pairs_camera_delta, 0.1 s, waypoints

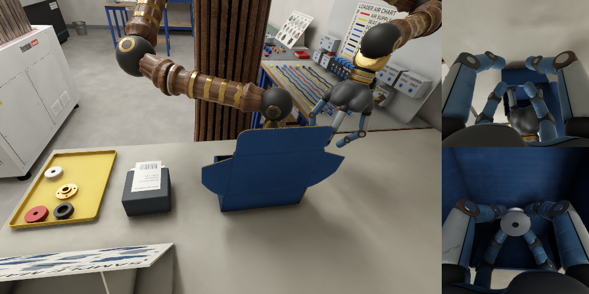R 172 111 695, 13 76 63, 56 -58 59, 48, tips 0 -34 178, 34 0 178, 0 33 178, -33 -1 178. L 343 -31 675, -21 84 50, 82 43 -38, 55, tips 0 37 179, 37 0 179, 0 -37 179, -37 0 179. Base. Camera 549, 6 -76 -64

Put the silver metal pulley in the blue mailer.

R: position x=-1 y=+0 z=+0 rotation rx=-0.2 ry=-0.3 rz=+0.5 grip=+6 thumb thumb_x=+0 thumb_y=-3 thumb_z=-1 index index_x=+4 index_y=+0 index_z=+0 middle middle_x=+1 middle_y=+3 middle_z=+0 ring ring_x=-2 ring_y=+0 ring_z=+0 | L: position x=+0 y=+0 z=+0 rotation rx=+0.0 ry=-0.8 rz=+0.0 thumb thumb_x=+0 thumb_y=+0 thumb_z=+0 index index_x=+0 index_y=+0 index_z=+0 middle middle_x=+0 middle_y=+0 middle_z=+0 ring ring_x=+0 ring_y=+0 ring_z=+0 | base forward=+0 left=+0 turn_left=+0.0
